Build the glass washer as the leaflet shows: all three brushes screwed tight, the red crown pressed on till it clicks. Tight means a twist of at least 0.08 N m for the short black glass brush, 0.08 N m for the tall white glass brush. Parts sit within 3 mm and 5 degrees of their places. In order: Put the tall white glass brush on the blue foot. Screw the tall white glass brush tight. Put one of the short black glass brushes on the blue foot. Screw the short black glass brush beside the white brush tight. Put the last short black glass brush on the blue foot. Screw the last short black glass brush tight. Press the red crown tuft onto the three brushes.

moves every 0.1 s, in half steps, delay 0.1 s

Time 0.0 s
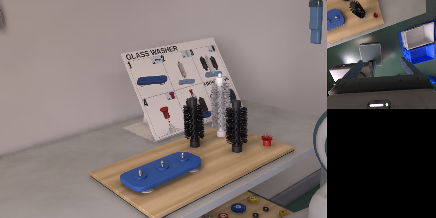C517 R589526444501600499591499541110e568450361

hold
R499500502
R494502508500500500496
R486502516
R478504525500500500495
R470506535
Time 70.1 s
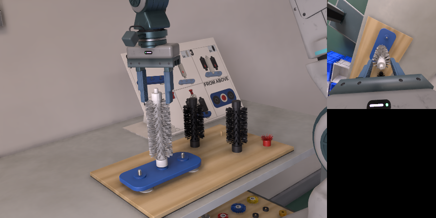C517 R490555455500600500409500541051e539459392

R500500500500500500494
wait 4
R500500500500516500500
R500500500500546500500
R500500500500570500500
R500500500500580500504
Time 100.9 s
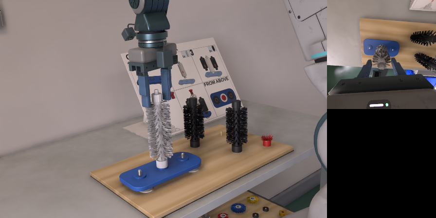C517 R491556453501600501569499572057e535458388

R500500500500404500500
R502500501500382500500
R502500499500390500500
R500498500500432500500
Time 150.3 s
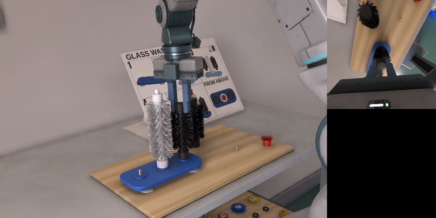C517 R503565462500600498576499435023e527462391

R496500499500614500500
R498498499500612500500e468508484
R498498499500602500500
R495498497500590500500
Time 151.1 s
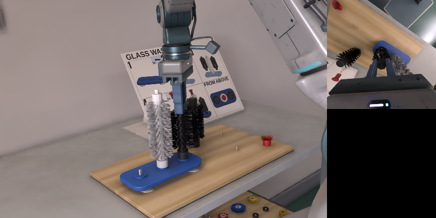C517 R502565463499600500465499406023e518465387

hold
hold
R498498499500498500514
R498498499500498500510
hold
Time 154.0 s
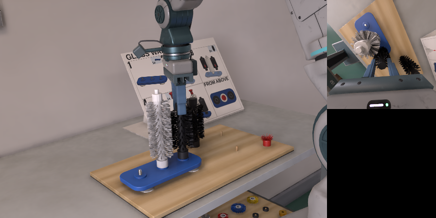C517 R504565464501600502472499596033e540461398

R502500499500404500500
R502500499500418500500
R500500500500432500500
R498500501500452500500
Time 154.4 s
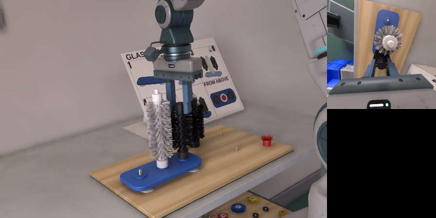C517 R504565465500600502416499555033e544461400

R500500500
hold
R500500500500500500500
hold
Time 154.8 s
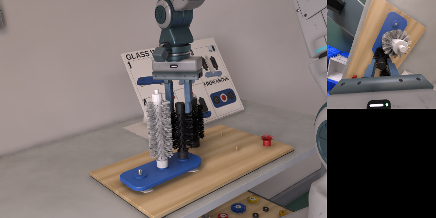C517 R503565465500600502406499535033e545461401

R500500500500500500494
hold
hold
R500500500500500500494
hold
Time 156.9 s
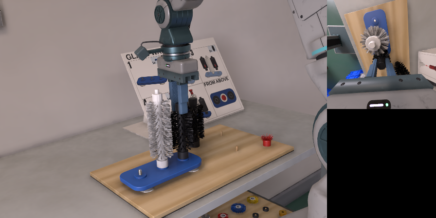C517 R504565464501600502455499589023e542461399

R501500498500558500500
R501500498500558500500
R501500498500558500500
R501500498500558500500
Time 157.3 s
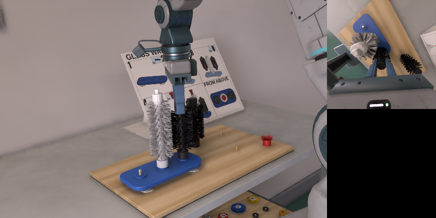C517 R504565464501600501495499600023e540461398

R501500498500558500500
R501500498500556500500e483502492
R501500498498556501500
R501500496499558498500
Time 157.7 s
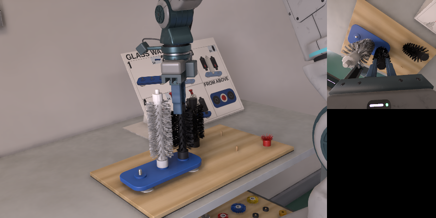C517 R505565464501600501536499593023e537461396

R501500496500558500500
R499500496500558500500
R497500497500558500500
R497500497500556500500
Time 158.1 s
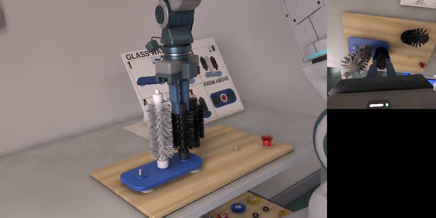C517 R505565463502600500575499567023e535461395

R497500497500556500500
R497500497500558500500
R495500497500558500500
R495500497500558500500
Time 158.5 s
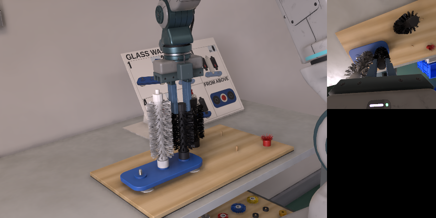C517 R505565462502600499595499530023e532461394

R495500497501556502500
R495500497501556502500
R493500498501558502500
R493500496500558500500
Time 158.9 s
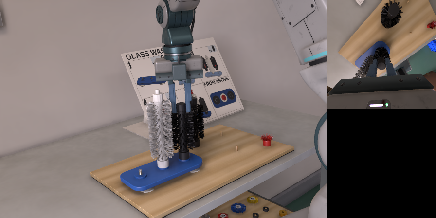C517 R505565462501600499600499495023e531461393

R493500496501558502500
R493500498501556502500
R493500498499556502500
R493500498501558502500
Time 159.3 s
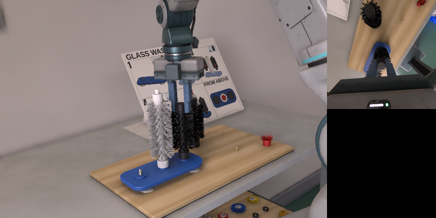C517 R504565462501600499589499454023e529462392

R493500496501558502500
R493500496500556500500
R493500496501556502500
R493500496501558502500
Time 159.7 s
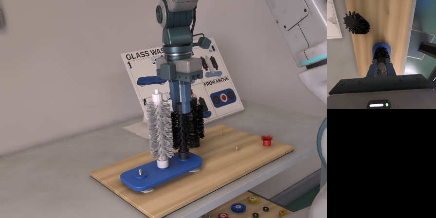C517 R503565462500600499559499419023e526462390

R493500496499558502500e479506491
R493500498499558502500
R493500498500556500500
R495500495500556500500
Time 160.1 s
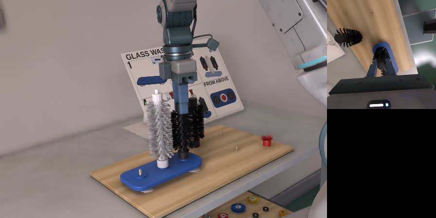C517 R503565463499600499525499403023e523463389

R495500495500556500500
R493500496501552502500
R493500498501546502500
R493500498501538502500
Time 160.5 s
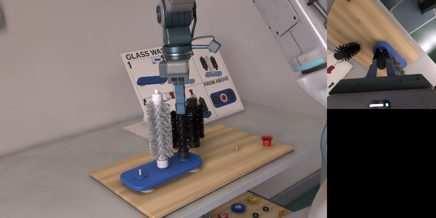C517 R503565463499600500481500402023e519464387

R493500498500528500500
R495500497500516500500
R495500497
hold
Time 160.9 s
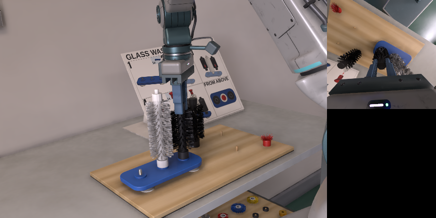C517 R503565463499600500464500407023e518465387

hold
R500500500500500500500
hold
hold
hold
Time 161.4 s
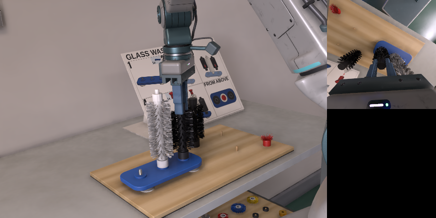C517 R503565463499600500463500407023e518465387

R500500500500500500500
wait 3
R500500500500500500514
R500500500500500500510
hold
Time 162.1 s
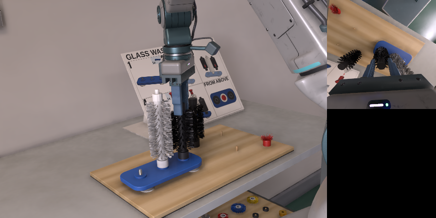C517 R503565463499600500463500407037e518465387

hold
R500500500500494500500
R496498499500472500500
R493498498500450500500
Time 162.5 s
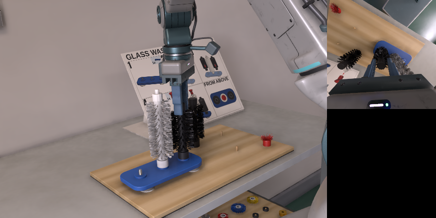C517 R502565463499600500471500404033e519465387

R496500499500434500500
R499500498500420500500
R500500500500406500500
R500498500500396500500
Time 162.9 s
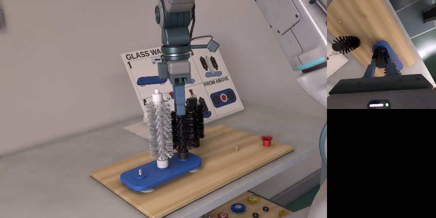C517 R502565462499600499526500403033e523463389

R500500500500390500500
R500500500500390500500
R500500500500390500500
R500500500500390500500
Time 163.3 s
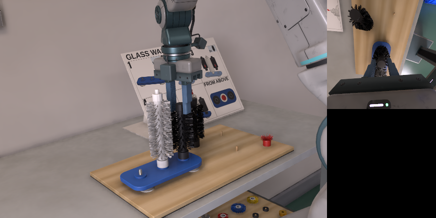C517 R503565462500600499582500442033e527462391

R501500502499390498500
R501498502499390498500
R500498500500388500500
R500500500498388501500
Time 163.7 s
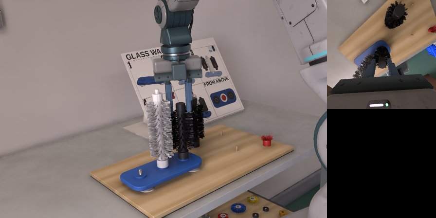C517 R504565462501600500596499528033e533461394

R500500500500390500500
R500500500500390500500
R501500498500390500500
R502500499500390500500
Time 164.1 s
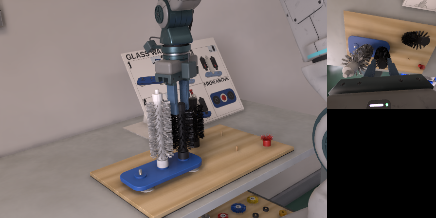C517 R505565463501600500547499588033e537461396

R500500500500390500500
R500500500500392500500e510500506
R500500500500400500500
R499500498500412500500
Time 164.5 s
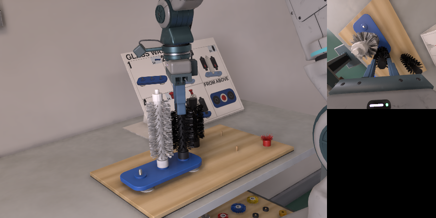C517 R504565464501600501481499598033e540461398

R500500500500428500500
R500500500500446500500
R500500500500470500500
R500500500
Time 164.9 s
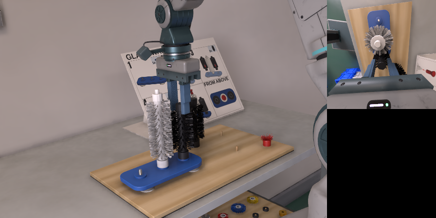C517 R504565464500600501437499578033e542461399

R502500499502498499500
hold
R500500500
hold
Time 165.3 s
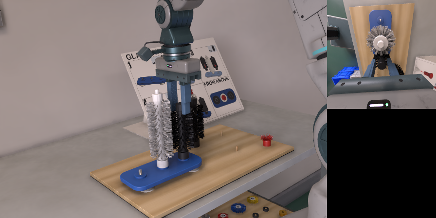C517 R504565464501600502437499577033e542461399

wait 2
R502500501
R503500503500500500494
hold
R501500502500500500494
hold
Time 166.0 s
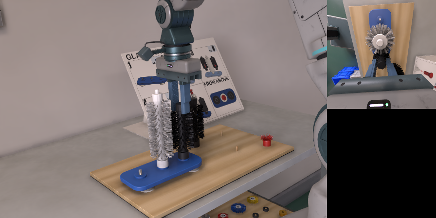C517 R504565465501600502437499577027e542461399

R500500500500500500494
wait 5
R500500500500510500500
R500500500498520501500
R500500500500526500500
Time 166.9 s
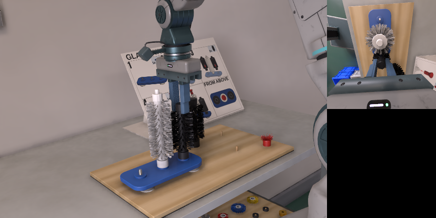C517 R504565465501600502440499580023e542461399

R500500500500532500500
R500500500500538500500
R500500500500542500500
R500500500500544500500
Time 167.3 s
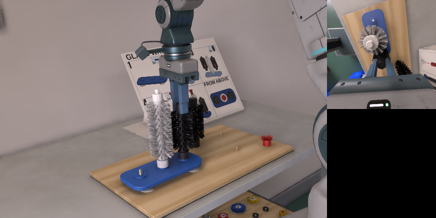C517 R504565465501600502461499592023e541461398

R500500500500546500500
R500500500500544500500
R500500500500544500500
R500500500500544500500
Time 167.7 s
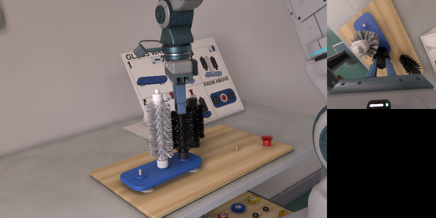C517 R505565464501600501493499600023e539461397

R500500500500546500500
R500500500500546500500
R500498500500544500500
R500498500500544500500
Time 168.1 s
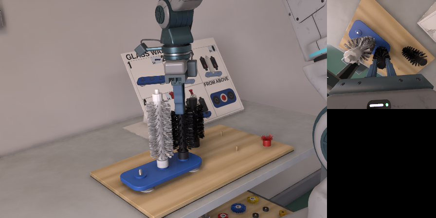C517 R505565464502600501522499598023e538461397

R500498500500544500500
R500498500500544500500
R500498500500544500500
R500498500500546500500
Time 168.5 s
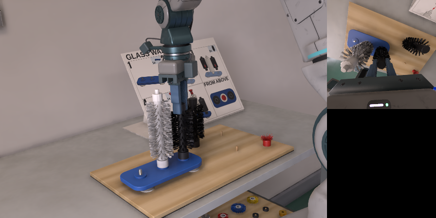C517 R505565463502600500555499584023e536461396

R500498500500546500500
R500498500500544500500
R500498500500544500500
R499498498500544500500
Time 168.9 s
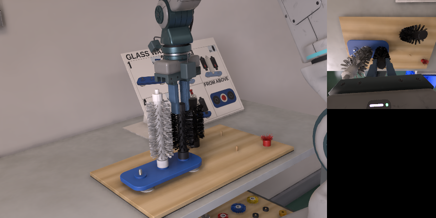C517 R505565463502600500579499562023e534461395

R500498500501544502500
R499498498501544502500
R499498498500544500500
R500498500500544500500
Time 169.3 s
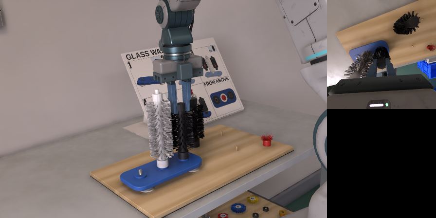C517 R505565463501600499593499537023e533461395

R500498500500546500500
R500498500500546500500
R500498500500544500500
R499498498500544500500
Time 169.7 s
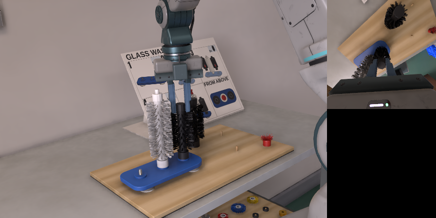C517 R504565462501600499600499501023e531462394

R498498499500544500500
R498498501500544500500
R498498501500544500500
R498498501500546500500
